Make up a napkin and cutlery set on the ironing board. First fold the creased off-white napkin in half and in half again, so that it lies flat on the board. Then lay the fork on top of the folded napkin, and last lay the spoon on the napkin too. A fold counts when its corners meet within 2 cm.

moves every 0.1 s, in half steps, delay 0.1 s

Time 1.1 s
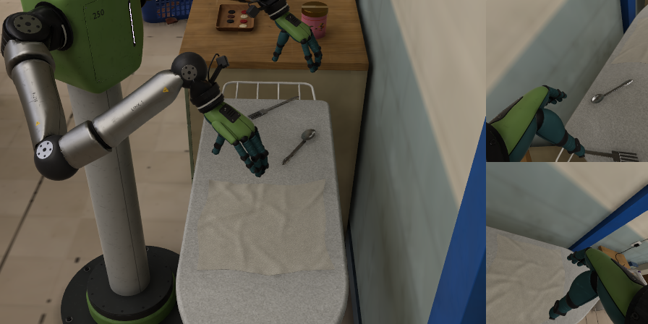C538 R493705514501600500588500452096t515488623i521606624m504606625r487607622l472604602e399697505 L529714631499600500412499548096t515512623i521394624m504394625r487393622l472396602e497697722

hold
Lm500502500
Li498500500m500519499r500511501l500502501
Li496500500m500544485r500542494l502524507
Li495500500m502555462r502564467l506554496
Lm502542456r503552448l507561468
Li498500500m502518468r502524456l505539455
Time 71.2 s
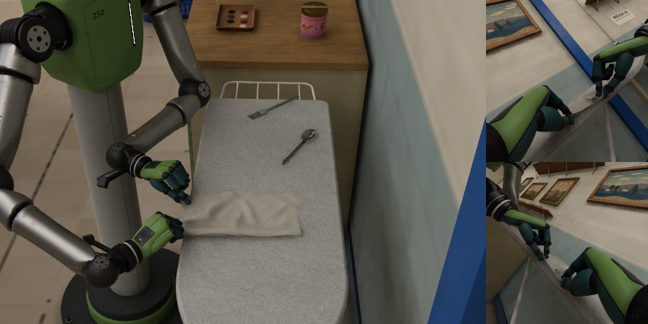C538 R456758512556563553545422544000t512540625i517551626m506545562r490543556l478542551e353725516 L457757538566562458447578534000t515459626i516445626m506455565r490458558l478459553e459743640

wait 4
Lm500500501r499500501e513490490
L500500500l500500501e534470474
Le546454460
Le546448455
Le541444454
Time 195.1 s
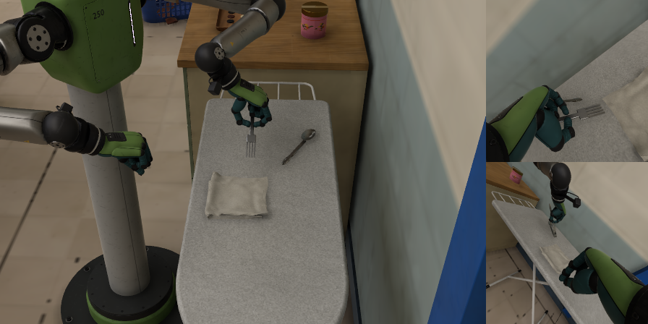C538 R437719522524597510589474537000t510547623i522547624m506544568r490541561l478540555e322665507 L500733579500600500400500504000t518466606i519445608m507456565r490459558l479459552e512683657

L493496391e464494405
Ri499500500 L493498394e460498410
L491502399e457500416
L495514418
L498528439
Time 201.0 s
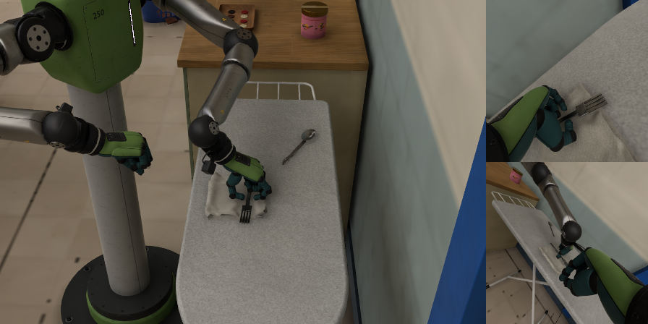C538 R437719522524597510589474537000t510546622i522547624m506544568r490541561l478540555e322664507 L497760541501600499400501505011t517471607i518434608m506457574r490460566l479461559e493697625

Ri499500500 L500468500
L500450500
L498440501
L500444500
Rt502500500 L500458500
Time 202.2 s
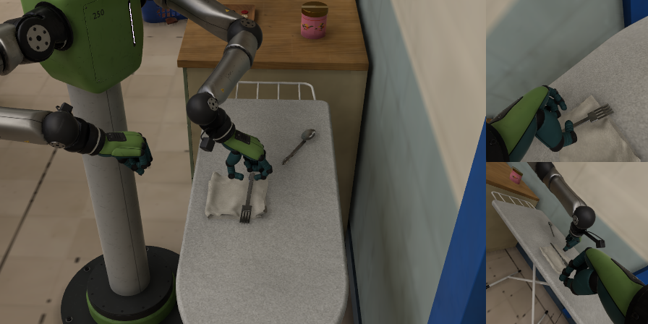C538 R437719522524597510589474537000t510547623i522547624m506544568r490541561l478540555e322664507 L497744541501600499400501505012t518472606i518433608m506457574r490460566l479461559e496690625

L527498540500512500500
L536498555500516500500
Ri499500500 L548496572500520500500
L555496581500524500500e550486605
L558496586500524500500e544482610
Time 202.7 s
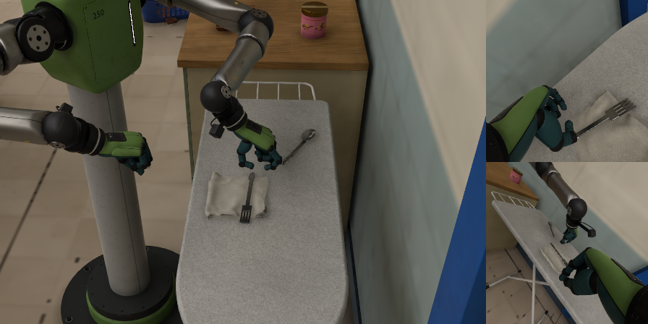C538 R437719522524597510589474537000t510547623i522547624m506544568r490541561l478540555e322664507 L505743553500600500401500517013t518472606i518433608m506457574r490460566l479461559e505689640

L558496589502524499500e536484615
L557498587500524500500e526486614
L557498587501524502500e518484616
L557498587501524502500e510484614
L556498586500524500500e501484610
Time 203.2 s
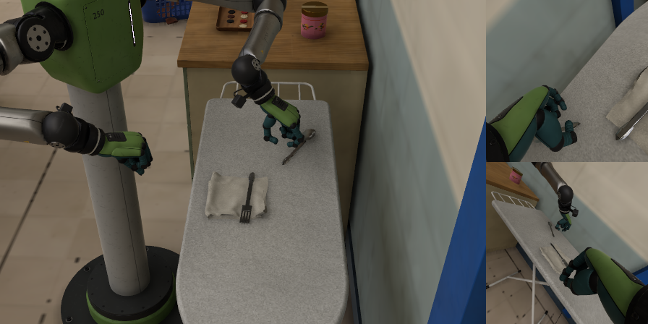C538 R437719522524597510589474537000t510547623i521548624m506544568r490541561l478540555e322664507 L521743576500600500408500538013t518472606i518433608m506457574r490460566l479461559e514684671

L550502575500522500500
L542508561500518500500
L528520541500512500500
Rt501499500 L516528523500506500500
L509534511
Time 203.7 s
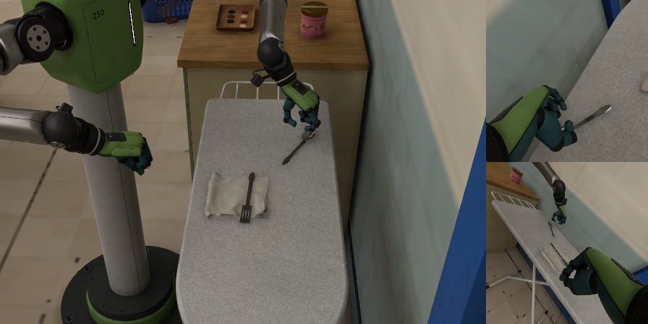C538 R437718522524597510589474537000t510547623i521548624m506544568r490541561l478540555e322664507 L533744594500600500416500555013t518472606i518433608m506457574r490460566l479461559e513682693

Ri501500500 L502536503
L500534500500500500500
L499530498
L500522500
Rt502502500i500499500 L500516500e501500497
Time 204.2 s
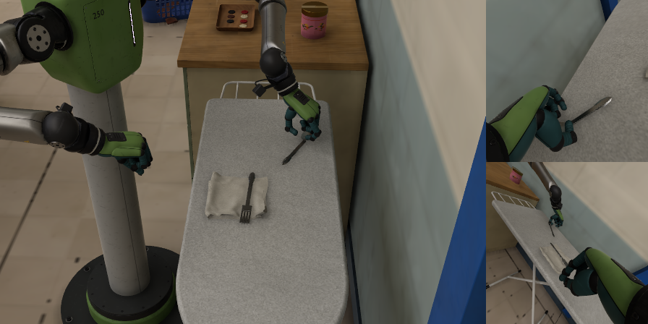C538 R437719522524597510589474537000t509546622i522547624m506544568r490541561l478540555e322664507 L534753596500600500417500556013t518472606i518433608m506457574r490460566l479461559e512686694

Rt503508498i501493497r500500499l500500499 L500508500
Rt503510497i501491496m500500497r500501497l500501498
Rt502504499i499496498
Rt501496502i497505502m500500497r500501497l501501498
Rt501495502m500500498 L500500500
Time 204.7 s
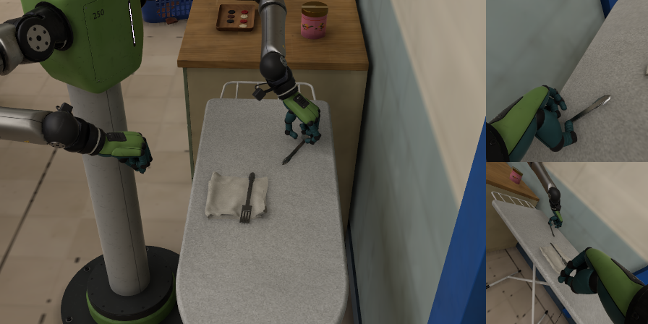C538 R437719522524597510589474537000t511551621i523542622m506544567r490542559l478541554e322664507 L534755596500600500417500555013t518472606i518433608m506457574r490460566l479461559e512687694

Rm500499500r500500501l500499500 L498506501
Rm500500501l500499501 L498512504
Rt502498501m500500502r500499502l500499502 L498516504
Ri501502501m500500502 L499516503
Rr500500501 L500514500
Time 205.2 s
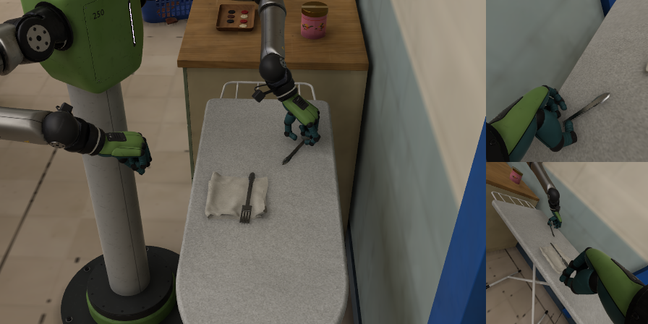C538 R437719522524597510589474537000t509548622i521546623m506544566r490542559l478540554e322664507 L533757596500600500417500555013t518472606i518433608m506457574r490460566l479461559e512688694

L500510500
L500508500
hold
L500504500
Lt500498500i500503500
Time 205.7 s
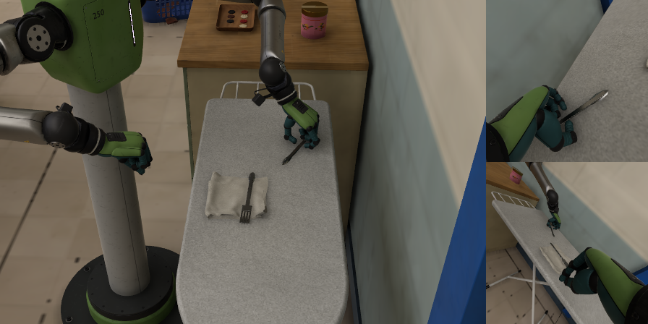C538 R437719522524597510589474537000t510548622i521546624m506544567r490542560l478540554e322664507 L533760596500600500417500555013t518472606i518433608m506457574r490460566l479461559e512689694

L500502500t500495500i500505500
Li500505500
Rt501498500 Li501505500
Li501506500
Lt500499500i501506500
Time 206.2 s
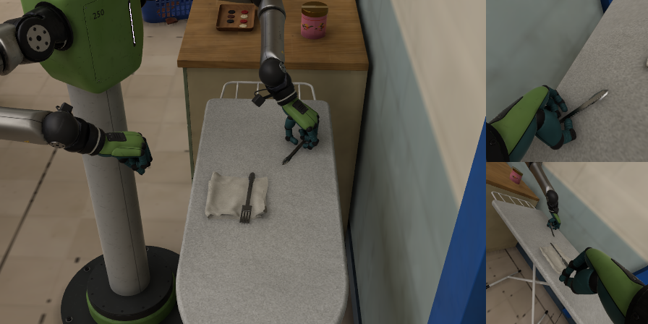C538 R437719522524597510589474537000t510548622i521546624m506544567r490542560l478540554e322664507 L533760596500600500417500555006t518468606i518438608m506457574r490460566l479461559e512689694

Lt500498500i500506499
Lt500497500i500506499
Lt500497500i501505499
Lt500497500i501504500
Lt500497500
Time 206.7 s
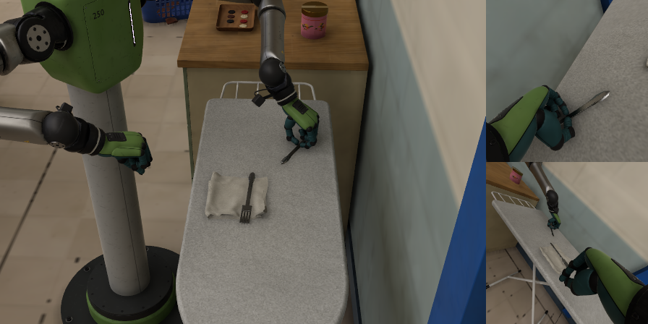C538 R437719522524597510589474537000t509548622i521546624m506544568r490542560l478540554e322664507 L533760596500600500417500555000t518465606i519446608m506457573r490460566l479461559e512689694

L500502500t500497500i499500500
Lt500496500
L500504500t500496500i500499500
Lt500496500
Lt500500499i500502499
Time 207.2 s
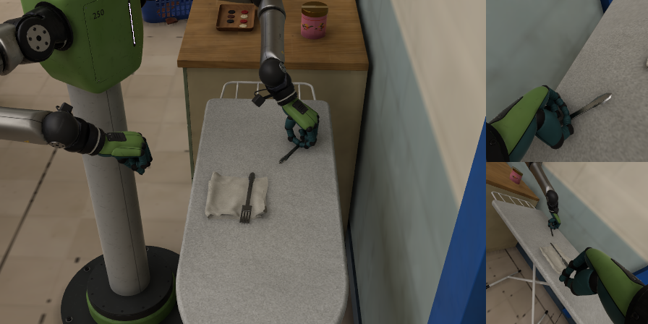C538 R437718522524597510589474537000t509548622i521546624m506544568r490542560l478540554e322664507 L533760596500600500417500555000t517460606i519447608m506457574r490460566l479461559e512689694

Lt501498498i501505497m500500498r500500498l500500498
Lm500500497r500500497l501500497
Li501504498m500500497
Lm500500497r500500497l501499497
Lm500500497r500500497
Lm500500497l500500498
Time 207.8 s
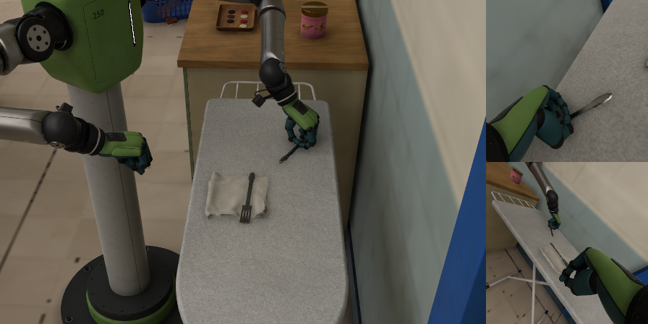C538 R437719522524597510589474537000t509548622i521546624m506544568r490542560l478540554e322664507 L533761596500600500417500555000t518460605i520448607m506457570r490460562l479460556e512689693

Lm500500497r500500497l500500498
L500500500m500500497r500499498
L500494500r500499498l500499498
L500488500m500499498
L500482500t500499499i500501499m500500501r500500501l500500501
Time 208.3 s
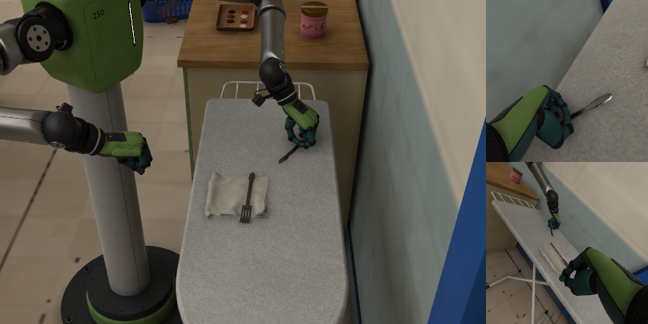C538 R437719522524597510589474537000t509548622i521546624m506544568r490542560l478540554e322664507 L533760596500600500417500555000t518460605i520448607m506457566r490459559l479460553e512689694

L500482500t500501500i500498500m500500505r500500504l501502503
L497486499500504500500t500506501i499492500m500500506l500501505
L496492500500508500500t500502501i499496501m500500504r500500502
Rt502498501 L496496500499508498500t500507501i499492501m500500502r500500502l500500503
L498498501500508500500t500503500i499497500m500500502r500500502
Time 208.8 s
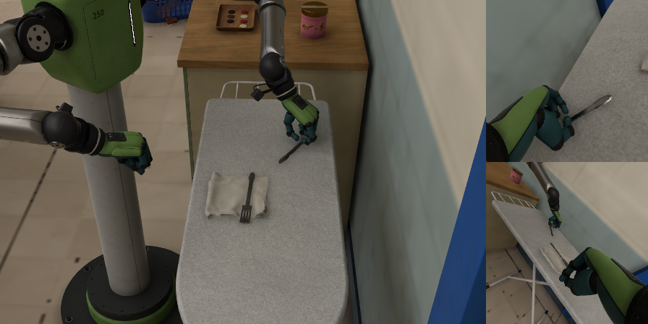C538 R437719522524597510589474537000t509548622i521546624m506544568r490542560l478540554e322664507 L533757597500600500419500558000t518463606i519443608m506456571r490459562l478461557e512687695

Lt500508502i499492500m500500502l501500502
L500500500t500507501i499494500m500500502r500500502
Lm500500502r500500502
Lt500502499
hold
